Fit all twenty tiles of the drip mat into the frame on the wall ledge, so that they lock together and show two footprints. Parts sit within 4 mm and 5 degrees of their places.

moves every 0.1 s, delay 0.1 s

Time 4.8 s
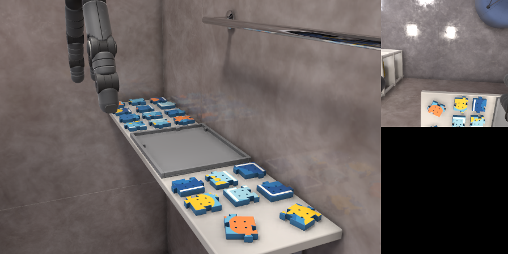C519 R466528376500600500462500593152t500408677i515590678m485590678e363448333

Re506494487
Re507494486
Re507494486
Re507493487
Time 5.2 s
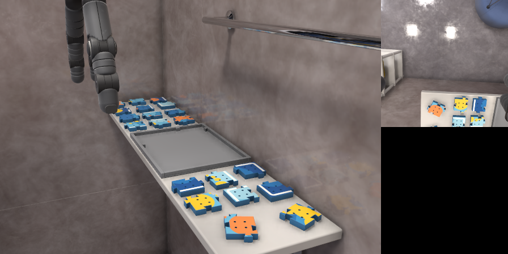C519 R466528376500600500462500593152t500408677i515590678m485590678e365445328

R499499501e507492486
Re508492486
Re508493486
Re507493486
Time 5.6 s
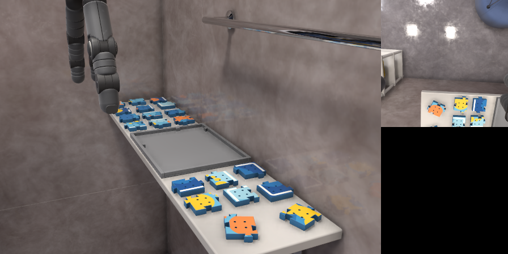C519 R466528376500600500462500593152t500408677i515590678m485590678e368440324

Re507492487
Re508492487
Re508492487
Re508492488
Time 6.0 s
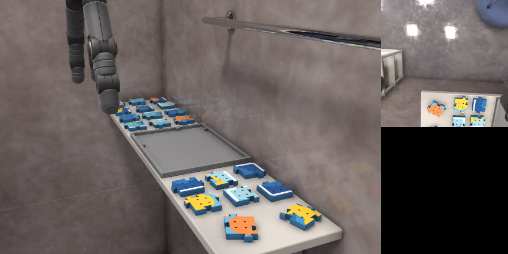C519 R466528376500600500462500593152t500408677i515590678m485590678e371436319

Re508493488
Re508493489
Re508493489
Re508492490
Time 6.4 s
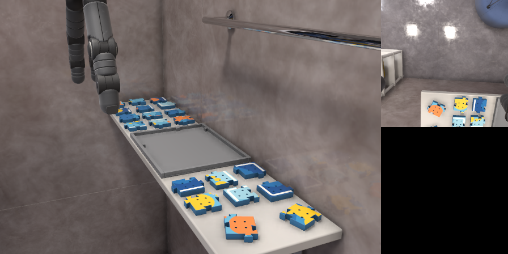C519 R466528376500600500462500593152t500408677i515590678m485590678e374432315

Re508492490
Re508492490
Re508492490
Re508492490
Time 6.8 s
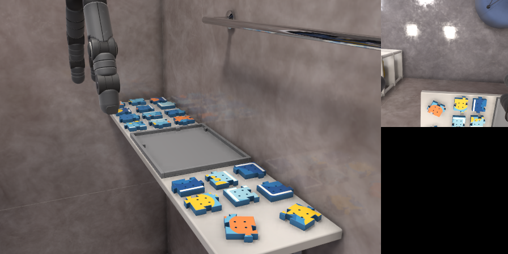C519 R466528376500600500462500593152t500408677i515590678m485590678e377427312

Re508493490
Re508493491
Re508493492
Re508493492
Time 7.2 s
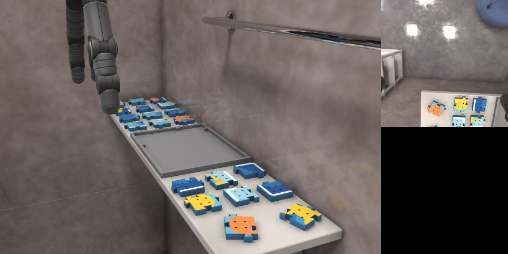C519 R466528376500600500462500593152t500408677i515590678m485590678e381423309

Re507493492
R498497500e506495493
Re505497494
Re504498495
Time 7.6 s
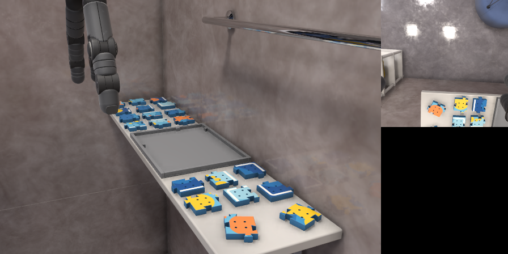C519 R466528376500600500462500593152t500408677i515590678m485590678e384419307

Re503498496
hold
R499497501e502500497
Re502500497
